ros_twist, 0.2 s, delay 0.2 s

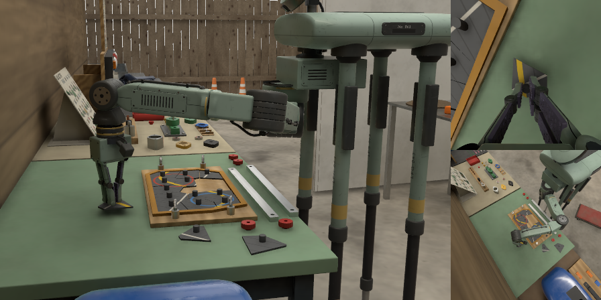R 720 213 37, 0 0 -100, 86 51 0, 11. Base. Camera 691 1445 428, -19 -96 -22, -98 20 0

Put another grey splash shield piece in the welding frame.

twist: {linear: {x: -0.193, y: -0.090, z: 0.021}, angular: {x: 0.01, y: -0.02, z: 0.12}}
gripper: {position: 0.000}
cmd_vel: {linear: {x: 0.000, y: 0.000}, angular: {z: 0.00}}
